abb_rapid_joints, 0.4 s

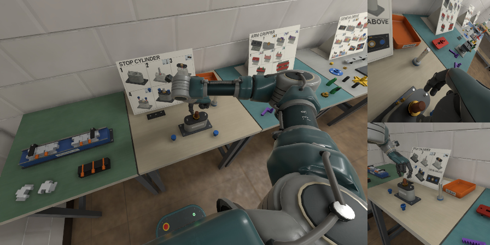R joints 76 49 -92 109 49 -106 128, 514 -240 155, -1 0 -100, 34 -94 0, 44, tips 15 17 124, 24 76 125, 6 76 125, -10 40 66, -22 39 59. Torso joints 810. Base. Head -20 55. Camera 122 -29 670, 54 -19 -82, -34 -94 0
MoveAbsJ [76.3,49.0,-91.6,108.6,49.5,-106.2,128.4], vmax, fine, tool0;
g_MoveTo 44.1;
Set_thumb [15.2,16.8,124.4];
Set_index [24.0,75.8,125.1];
Set_middle [5.9,76.1,125.3];
Set_ring [-9.7,40.1,65.6];
Set_little [-21.5,39.2,59.3];
Set_torso [809.6];
Set_base [0.0,0.0,0.0];
Set_head [-20.1,54.9];

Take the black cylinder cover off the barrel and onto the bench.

MoveAbsJ [71.6,47.8,-93.2,106.2,45.5,-102.5,130.3], vmax, fine, tool0;
Set_thumb [15.3,16.2,124.4];
Set_index [24.0,75.9,125.1];
Set_middle [5.9,76.2,125.2];
Set_ring [-9.7,40.2,65.7];
Set_little [-21.5,39.6,59.1];
Set_base [0.0,-0.1,0.0];
